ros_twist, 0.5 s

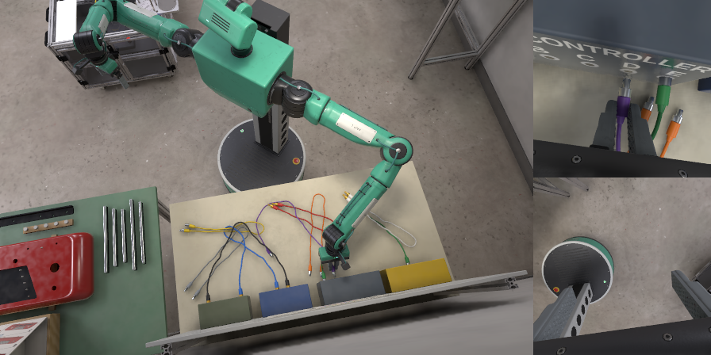R 347 -433 375, 0 0 -100, 0 -100 0, 110. L 476 678 68, 32 29 -90, 67 -74 1, 13. Base. Camera 729 568 1546, -28 -21 -94, -53 84 -3

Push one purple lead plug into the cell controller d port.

right_twist: {linear: {x: 0.000, y: 0.000, z: 0.000}, angular: {x: 0.00, y: 0.00, z: 0.00}}
right_gripper: {position: 0.110}
left_twist: {linear: {x: 0.000, y: 0.000, z: 0.000}, angular: {x: 0.00, y: 0.00, z: 0.00}}
left_gripper: {position: 0.000}
cmd_vel: {linear: {x: 0.000, y: 0.000}, angular: {z: 0.000}}
